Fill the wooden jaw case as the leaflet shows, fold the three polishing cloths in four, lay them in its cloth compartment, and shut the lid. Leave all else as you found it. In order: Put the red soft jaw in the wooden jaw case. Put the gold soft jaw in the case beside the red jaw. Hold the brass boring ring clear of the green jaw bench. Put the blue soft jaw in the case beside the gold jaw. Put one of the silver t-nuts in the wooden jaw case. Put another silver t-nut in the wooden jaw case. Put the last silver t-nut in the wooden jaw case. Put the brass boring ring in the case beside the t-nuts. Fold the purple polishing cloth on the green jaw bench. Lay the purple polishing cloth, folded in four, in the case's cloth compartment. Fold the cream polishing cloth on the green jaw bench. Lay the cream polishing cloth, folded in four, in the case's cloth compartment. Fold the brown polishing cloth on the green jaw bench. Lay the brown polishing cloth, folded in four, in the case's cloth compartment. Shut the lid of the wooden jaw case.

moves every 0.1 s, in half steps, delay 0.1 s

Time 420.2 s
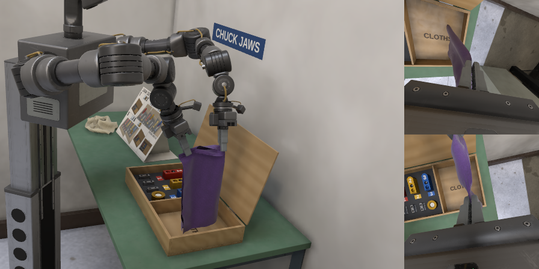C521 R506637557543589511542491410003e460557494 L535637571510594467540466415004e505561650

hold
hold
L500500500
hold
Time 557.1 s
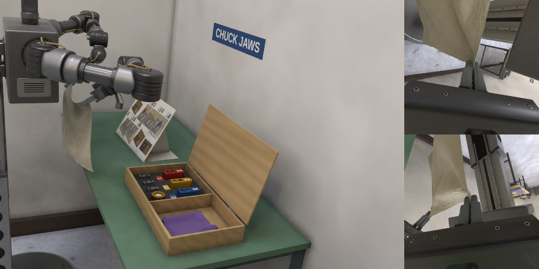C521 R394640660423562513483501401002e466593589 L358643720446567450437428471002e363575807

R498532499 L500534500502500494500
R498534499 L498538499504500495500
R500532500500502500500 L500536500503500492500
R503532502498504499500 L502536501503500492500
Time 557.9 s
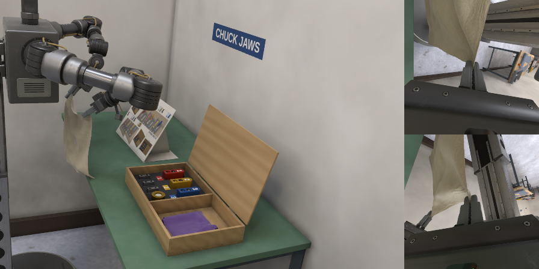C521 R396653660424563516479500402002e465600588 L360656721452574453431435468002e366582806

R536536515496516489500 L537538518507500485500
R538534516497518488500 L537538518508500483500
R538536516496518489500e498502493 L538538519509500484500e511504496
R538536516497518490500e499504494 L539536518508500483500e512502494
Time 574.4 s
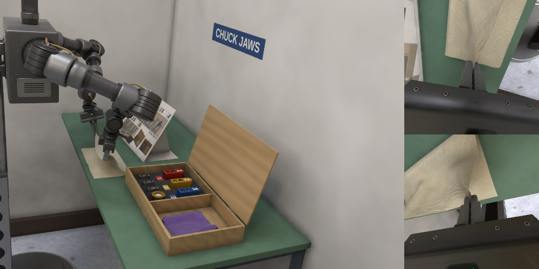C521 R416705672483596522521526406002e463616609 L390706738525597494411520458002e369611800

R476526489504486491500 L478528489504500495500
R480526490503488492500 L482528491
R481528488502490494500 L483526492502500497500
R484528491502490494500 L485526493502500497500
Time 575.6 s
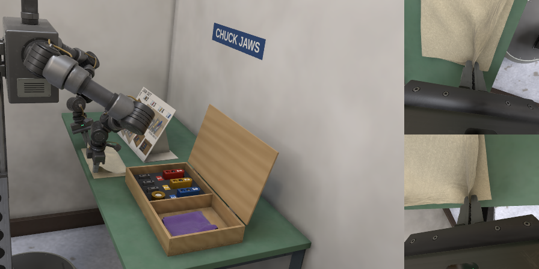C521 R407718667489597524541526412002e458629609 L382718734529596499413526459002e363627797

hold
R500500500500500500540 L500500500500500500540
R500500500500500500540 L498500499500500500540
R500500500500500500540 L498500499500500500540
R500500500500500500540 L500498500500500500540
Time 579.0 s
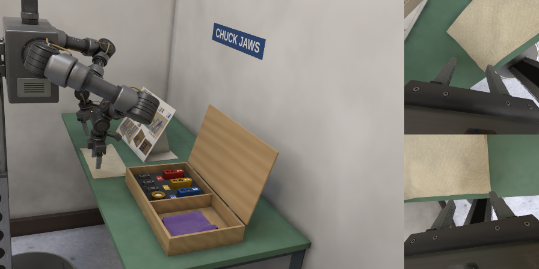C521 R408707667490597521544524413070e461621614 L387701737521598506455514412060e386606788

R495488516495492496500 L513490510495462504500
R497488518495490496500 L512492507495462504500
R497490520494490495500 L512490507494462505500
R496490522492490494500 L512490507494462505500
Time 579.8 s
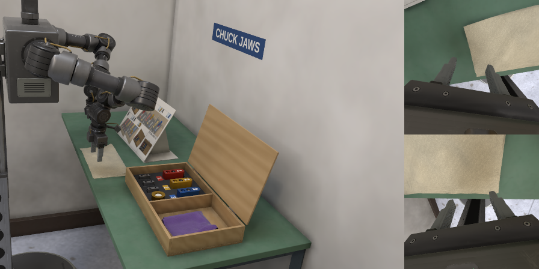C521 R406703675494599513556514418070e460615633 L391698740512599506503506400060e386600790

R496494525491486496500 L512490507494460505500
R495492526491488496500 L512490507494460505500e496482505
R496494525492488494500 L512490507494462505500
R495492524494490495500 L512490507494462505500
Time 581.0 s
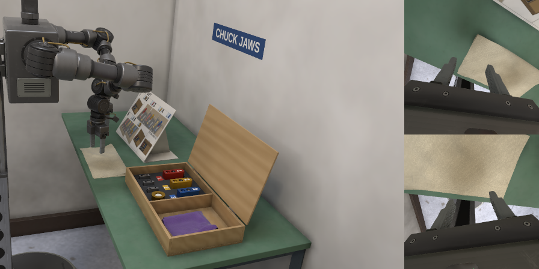C521 R405700686500600501571500429070e452605657 L398693744501600500568500427060e382593794

hold
L500498500500496500500
hold
hold
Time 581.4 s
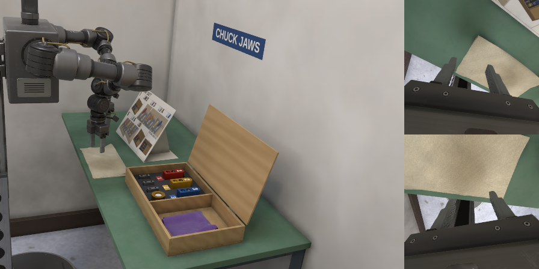C521 R404700686500600500571500430070e451604659 L398692744500600500571500430060e382593795

hold
B500500496
B500500484
B500500466
L502500497 B500500449
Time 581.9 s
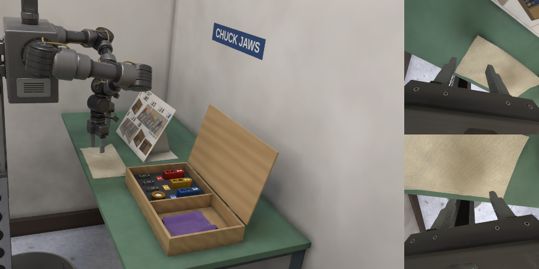C521 R405700685501600500570500429070e451604657 L399692743500600500570500429060e384593794

L505500493 B500500437
R502500494 L504500493500502500500 B500500431
B500500428
L500498500 B500500434
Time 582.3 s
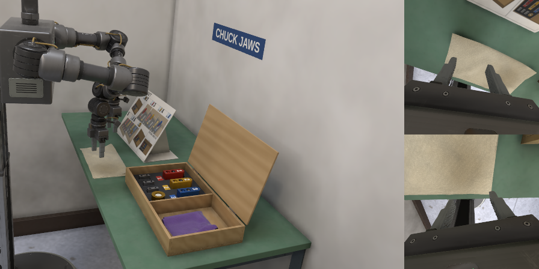C521 R408700672500600500558500418070e449604637 L413692730500600500557500418060e406593783

B500500444
R499500502 B500500459
L499500504 B500500477
hold
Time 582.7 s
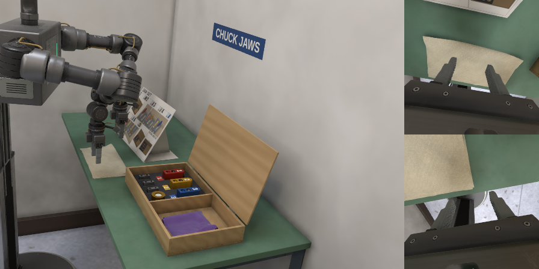C521 R409700659500600500544500410070e444604618 L424692716500600500543500410060e425593769

R499500504 L496500505500498500500
L497500503
hold
hold
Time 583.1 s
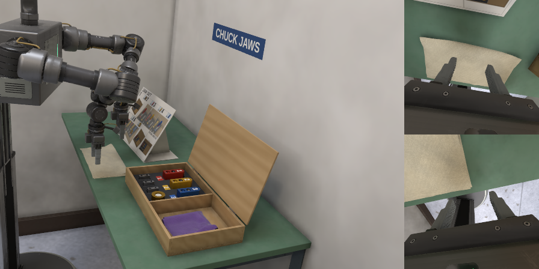C521 R409700658500600500542500409070e443604616 L424692715500600500542500409060e426593768

hold
R499504502500500500483
R498512506
R495522509
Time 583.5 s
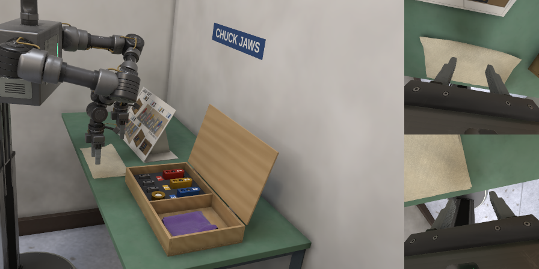C521 R409700658500600500542500409069e443604616 L424692715500600500542500409060e426593768

R495532511
R492540514
R491546516
R493548515
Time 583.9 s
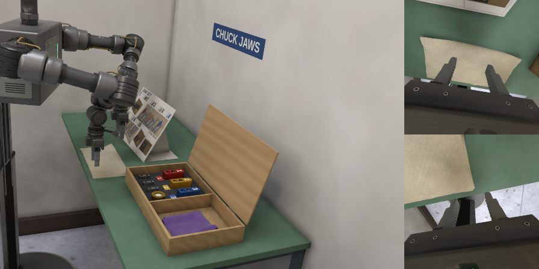C521 R408705660500600500542500409053e442609618 L424692715500600500543500409060e426593768

R494544513
R496540507
R499536504
R500532500
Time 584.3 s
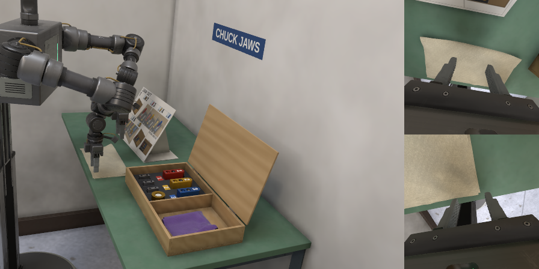C521 R407714663500600500542500409053e439616620 L424692715500600500543500409060e426593768

R500526500
R498518499
R500512500
hold
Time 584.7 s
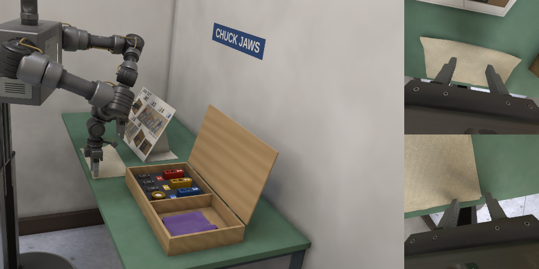C521 R407719663500600500542500409053e438620620 L424692715500600500542500409060e426593768

hold
hold
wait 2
R499506502
R499512502501500502500
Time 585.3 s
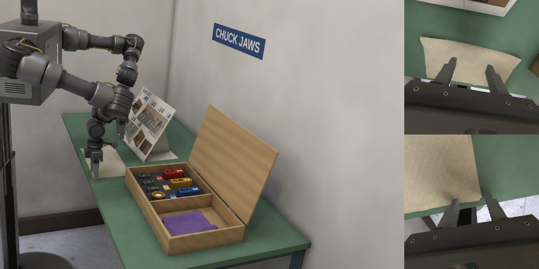C521 R407720663500600500542500409053e438620620 L424692715500600500542500409060e426593768

R498514501
R500512500
hold
R500504500
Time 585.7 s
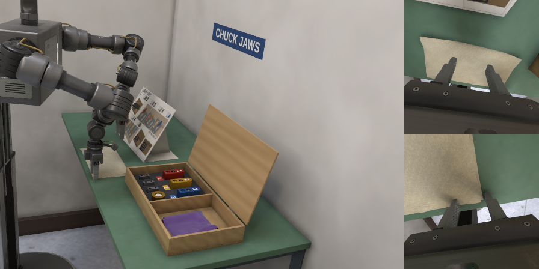C521 R407722663499600500542501409052e437622619 L424692715500600500542500409060e426593768

hold
hold
R499504502499500498497
R499506504
R498506506
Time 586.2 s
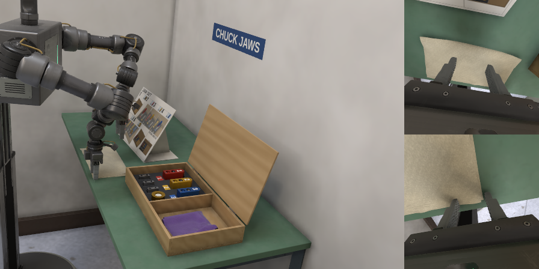C521 R407722663500600501542501409052e437622619 L424692715500600500542500409060e426593768

R499506504498500499497
R496506505
R496506505498500499497
R496506507
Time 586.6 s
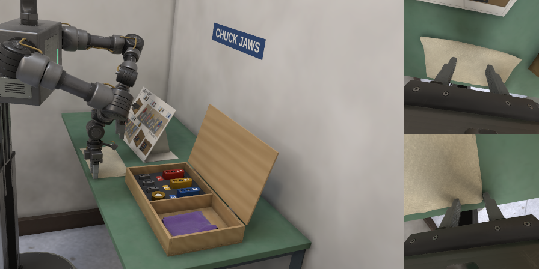C521 R407722664500600501543501409044e437622620 L424692715500600500542500409060e426593768

R496506507498500499497
R496506507
R496506505498500499497
R499506504
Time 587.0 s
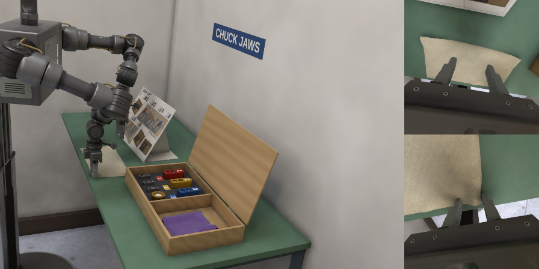C521 R406722666500600501542500409037e436622622 L424692715500600500542500409060e426593768

R499506502498500499497
hold
R501506498498500499497
hold
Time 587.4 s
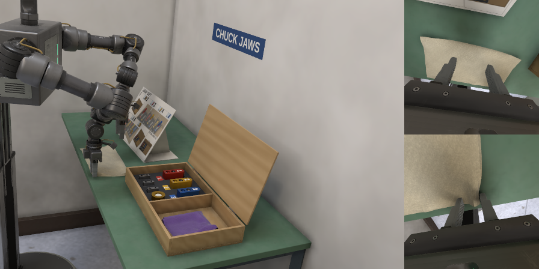C521 R406722666500600500542500409031e436622622 L424692715500600500542500409060e426593768

R501506498498500499497
hold
R501508498498500501497
R500508500
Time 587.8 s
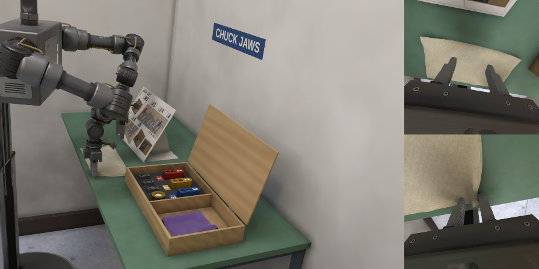C521 R406722666500600500542500409026e436622623 L424692715500600500543500409060e426593768

R499508502498500501497
R499508504e493514504
R499508504498500499497e492520500
R496508505e490522497
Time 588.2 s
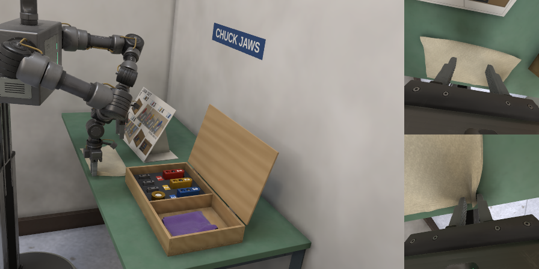C521 R405722667500600500543500409019e436623623 L424692715500600500543500409060e426593768

R496510505498500499497
R496510505
R496508505498500499497
R496510505
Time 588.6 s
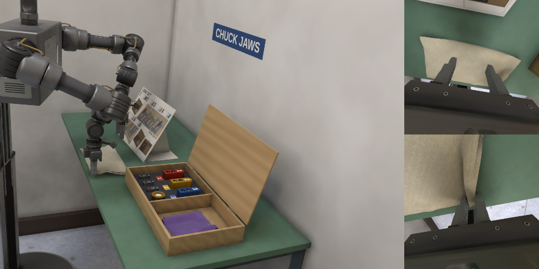C521 R405722668500600500543500410014e435625623 L424692715500600500542500409060e426593768

R499510504500500500497
hold
R499510502499500502497
hold
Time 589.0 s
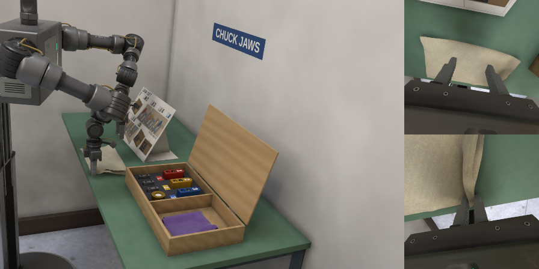C521 R405722669500600500543500410011e434625623 L424692715500600500542500409060e426593768

hold
hold
R498510499500500500494
R498510499500500500495
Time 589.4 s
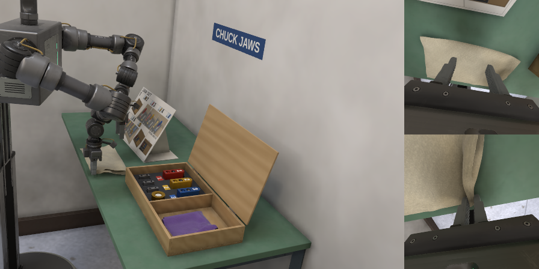C521 R405722669500600500543500410005e434625623 L424692715500600500542500409060e426593768

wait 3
R498508499498500499490
hold
hold
R498508499499500502500
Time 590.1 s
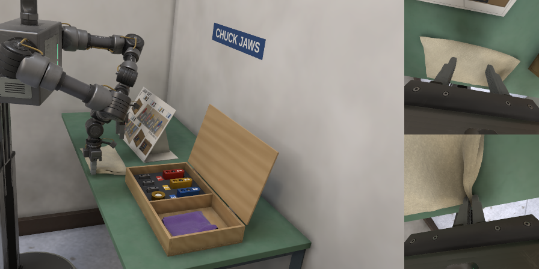C521 R405722669501600499543499410003e434625624 L424692715500600500542500409060e426593768

hold
hold
L503502497500500500490
R498506501 L506504494
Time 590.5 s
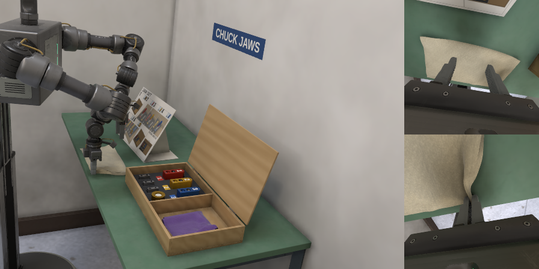C521 R405722668500600499543499410003e434625624 L424692715500600500542500409060e426593768

R499502502 L510508486
R500500500502502501500 L513512479
R500496500505502497500 L517516472
R501494498511502493500 L520518468
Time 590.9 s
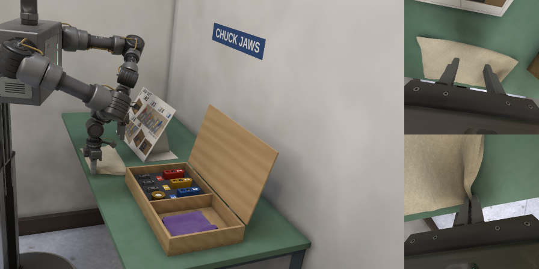C521 R405722669500600500543500410003e434625623 L426694713500600500543500409050e427594766

R503494497518500489500 L523518465
R506496495523502486500 L523518465
R506498495527502485500 L523520465
R504498493528504483500 L523520465
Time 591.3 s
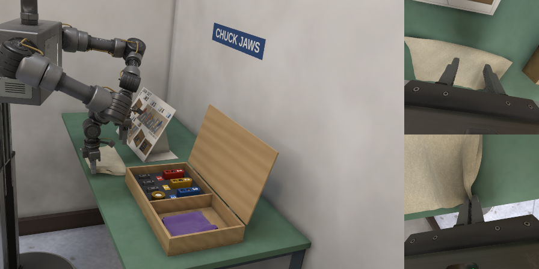C521 R405721668506599509542506409003e436626618 L430697707500600500543500409050e429597759

R504498493528504483500 L521520465
R504496495523504486500 L523518465
R503498497518502489500 L521520465
R503498497512502493500 L523520465
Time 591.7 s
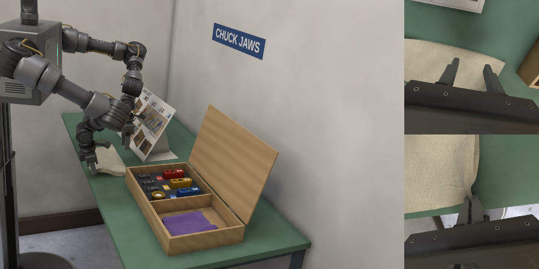C521 R406720667516595525541517410003e436629607 L434701700500600500543500409050e431600752

R502500499507500496500 L521520467
L520520468
L516520469
L513520471
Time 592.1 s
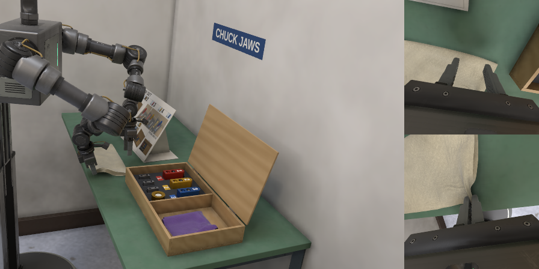C521 R407720667520593531541521411003e436630602 L438704694500600500542500409050e433603746

L508520473
L506522475
L503522476
L503522476
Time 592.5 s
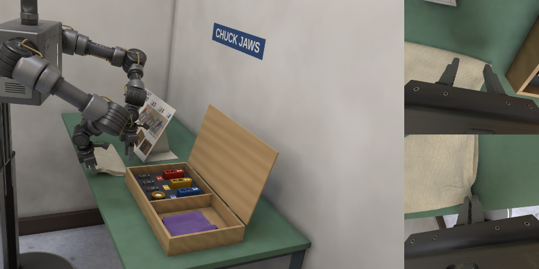C521 R407720667520593531541521411003e436630602 L440708689500600500543500409050e433606740

L503522476e502512467
L503522476
L503522476
L503522476
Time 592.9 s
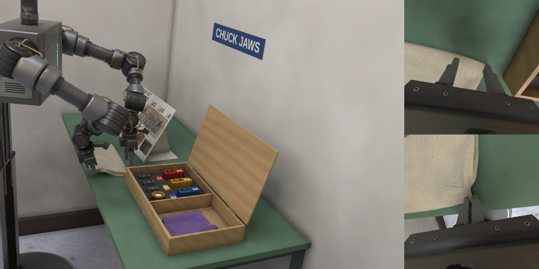C521 R407720667520593531541521411003e436630602 L441712684500600500542500409050e433609734

L503520478
L503516482
L502512488
L500508492
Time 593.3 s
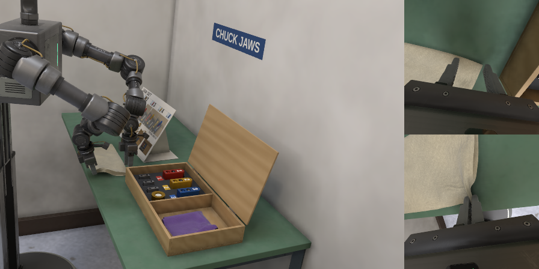C521 R407720667520593531541521411003e436630602 L441716680500600500542500409050e433612730

hold
L501502498
hold
L500500500
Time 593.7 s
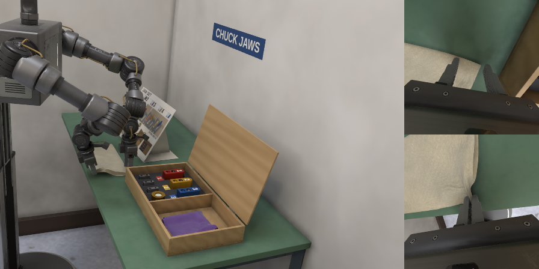C521 R407720667520593531541521411003e436630602 L441717679500600500542500409050e433613729

hold
hold
hold
L501500498
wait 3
L494506498502500501500
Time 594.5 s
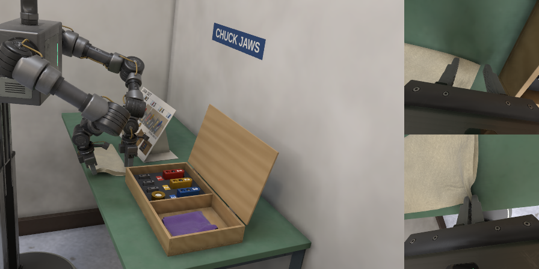C521 R407720667520593531541521411003e436630602 L441717679500600500542500409050e433613728

L491512495
L491516495
L496518499
L498516499
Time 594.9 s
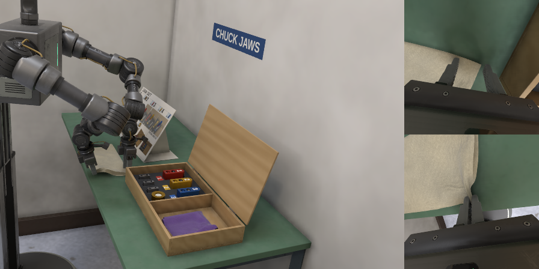C521 R407720667520593531541521411003e436630602 L440719678500600501542501409050e432614727

L499516502
L500512500
L500510500
hold
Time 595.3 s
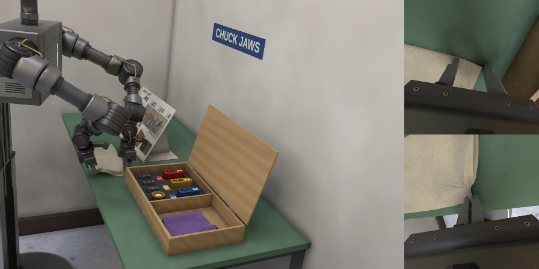C521 R407720667520593531541521411003e436630602 L440722678500600501543501409050e432616726

hold
hold
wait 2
L499504502498500499497
L499504504
